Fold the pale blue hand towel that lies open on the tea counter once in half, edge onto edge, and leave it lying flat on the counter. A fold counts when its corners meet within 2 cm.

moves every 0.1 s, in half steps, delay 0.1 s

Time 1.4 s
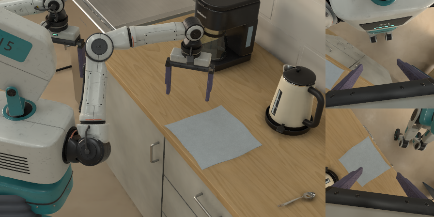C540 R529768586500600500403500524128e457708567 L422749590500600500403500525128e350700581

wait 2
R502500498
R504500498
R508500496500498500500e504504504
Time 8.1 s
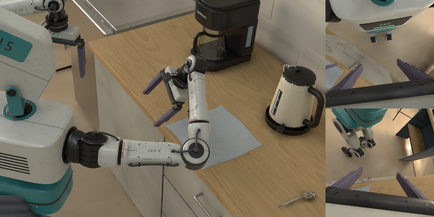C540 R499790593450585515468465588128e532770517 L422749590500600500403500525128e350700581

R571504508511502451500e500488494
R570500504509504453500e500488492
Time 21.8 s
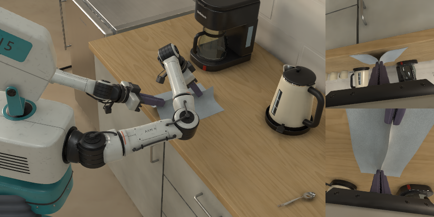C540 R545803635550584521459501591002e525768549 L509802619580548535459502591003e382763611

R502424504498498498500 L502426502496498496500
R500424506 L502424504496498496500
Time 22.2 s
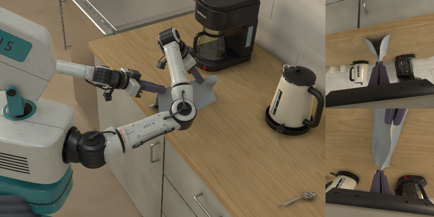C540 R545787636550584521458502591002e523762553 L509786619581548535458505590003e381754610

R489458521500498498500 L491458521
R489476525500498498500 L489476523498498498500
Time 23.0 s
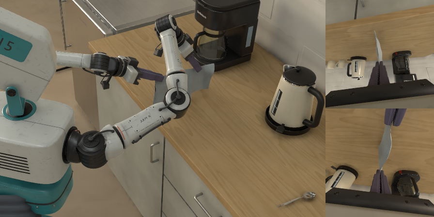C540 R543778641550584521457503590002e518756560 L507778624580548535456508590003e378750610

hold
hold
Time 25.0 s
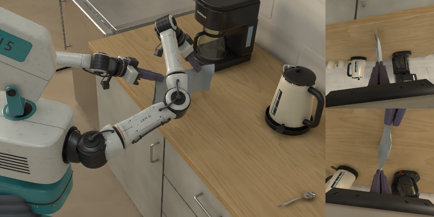C540 R543779641550584521457503590002e518756560 L507778624580548535456508590003e378750610

R484526533500498500500 L482526529498498496500
R482536539498496498500 L480538535496498498500
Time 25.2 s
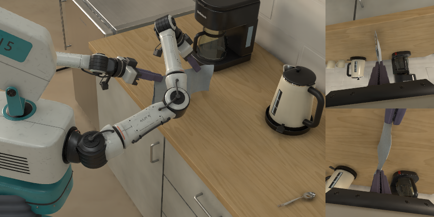C540 R542780643550584521456503590002e517756562 L506779626581547535456508590003e376751612

R479548547498496498500 L478548541496498498500
R471556554500496498500 L473556548496496496500
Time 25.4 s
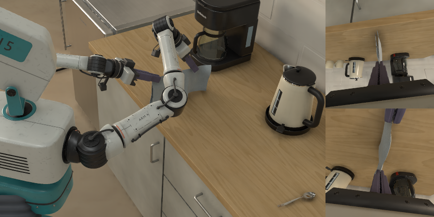C540 R540784647550584521455504589002e515757565 L504783629581546535456510589003e374753614

R469560556500494498500 L471560550494494496500
R471560556498494500500 L473560548494494498500
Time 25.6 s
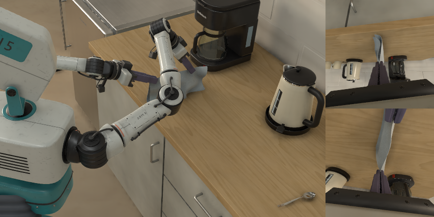C540 R537790653550584521454505589002e512759569 L501789635581546536455512588003e371757616

R471558554498494500500 L475558546496494498500
R471554550500494498500 L477554543496496498500
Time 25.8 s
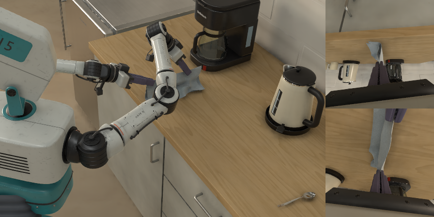C540 R534797659550584521452506588002e508761573 L498796640581546536453514587003e368762618

R476546541 L478546537496496498500
R480536535500496500500 L482538531
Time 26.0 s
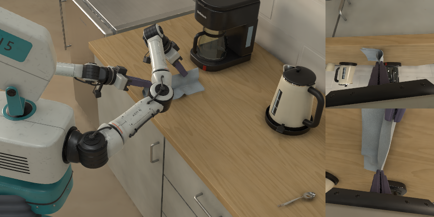C540 R530803665550584522451506587002e504763577 L495802645581546537451516586003e366765619

R486526527500496500500 L487528525498496500500
R489520519 L491520519
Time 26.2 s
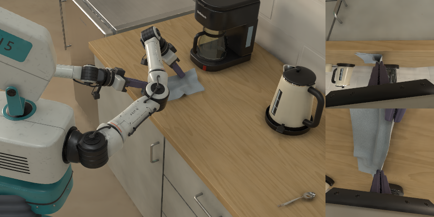C540 R528807669549584522450507586002e500765580 L493806648581546538451517585003e364768620

R494514508 L494512508
hold
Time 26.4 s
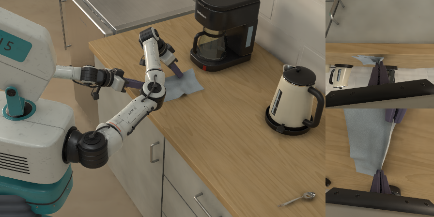C540 R527809671549584523449507586002e498765581 L492808650580546538450517585003e364769620

R500498500
hold
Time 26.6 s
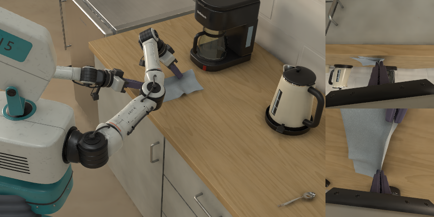C540 R527809671550584523449507586002e498765582 L492809651580546538450517585003e363770620

hold
hold
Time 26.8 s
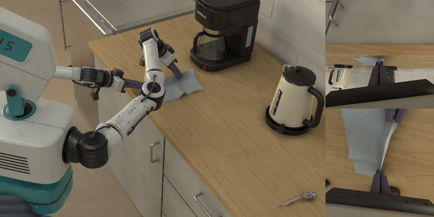C540 R527809671549584523449507586002e498765582 L492809651580546538450517585003e363770620

hold
R500500502 L500500502
R496498506 L496498506
R493496512504500502500 L493496512
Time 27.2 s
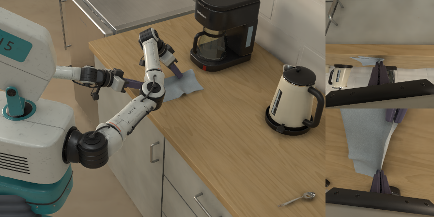C540 R527809671549584523449507586002e498765582 L492809651580546538450517585003e363770620

R489494519506500504500 L487494519
R487496521508500506500 L487494523
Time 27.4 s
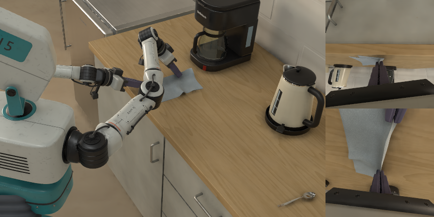C540 R526809673549584524449505586002e497765582 L491808652580546538450517585003e363769620

R485498523508498506500 L485496525
R485502525508498506500 L485500523
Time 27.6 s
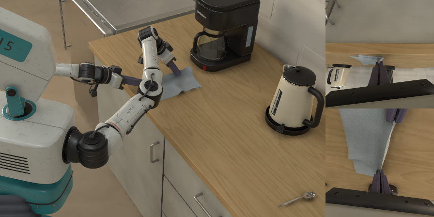C540 R524808675547584527449501586002e496765583 L489807655580546538450517585003e362768621

R485504523508500504500 L485504523
R487504521508500504500 L487504521
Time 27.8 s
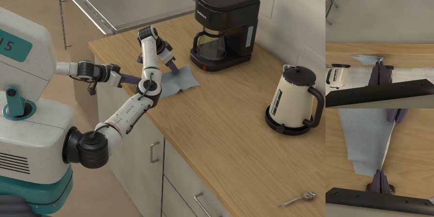C540 R523808678545584530449497586002e494765584 L488808657580546538450517585003e360768621

R491504517506500504500 L489506519
R493504512504500504500 L493506512
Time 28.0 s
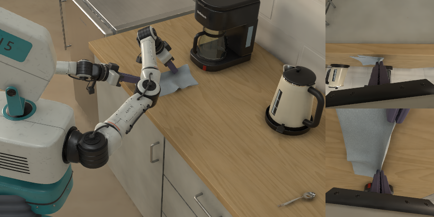C540 R522809680544584532449495586002e494765584 L487808660580546538450517585003e359768621

R496504508 L496504506
hold
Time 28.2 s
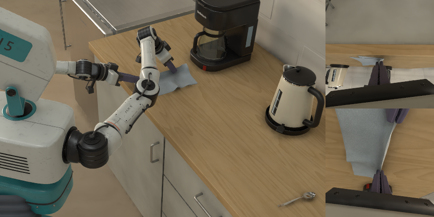C540 R521809681543584533449493586002e493765585 L486808661580546538450517585003e359768622

R500500500
hold
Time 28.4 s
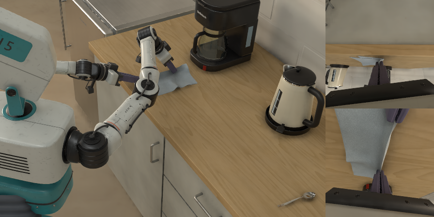C540 R521809681543584533449493586002e492765585 L486809661580546538450517585003e359768622

hold
R504488498 L502488498
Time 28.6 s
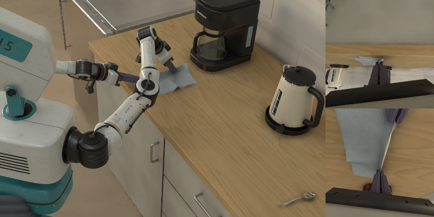C540 R521809681543584533449493586002e492765585 L486809661580546538450517585003e359768622

R506474494500502498500 L502472496498502500500
R509458489 L506456492
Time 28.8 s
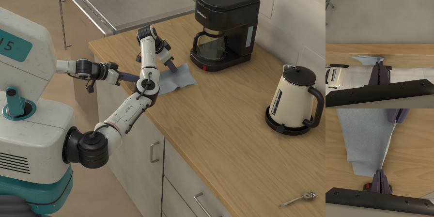C540 R521808681544584533449493586002e493765585 L486807661580546538450517585003e359767622

R511448483500504500500 L507446488500504500500
R518438473500506500500 L515436479500506498500
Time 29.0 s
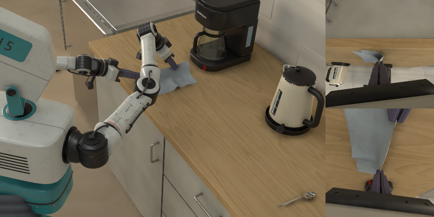C540 R522803680544584532450493586002e493763584 L487802660580547537451518585003e359764621

R524432465498506498500 L522430471500506498500
R531432454496506498500 L528434460500506500500
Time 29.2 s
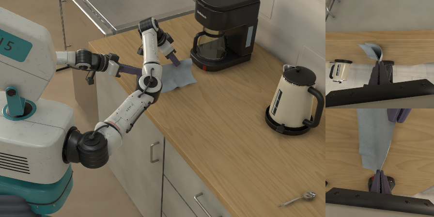C540 R524796676545583531452493587002e495760583 L488795657582546535453518586003e359760621

R537438448496506498500 L533438454500506500500
R542446439494506498500 L539446448500506500500
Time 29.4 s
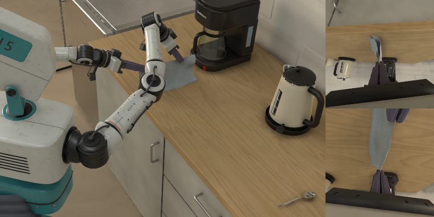C540 R528788671547584529454495589002e498756581 L491787653582546533455518587003e361756620

R546456433492506498500e536490468 L543454443500506500500
R550466429492508496500 L544464437500506500500
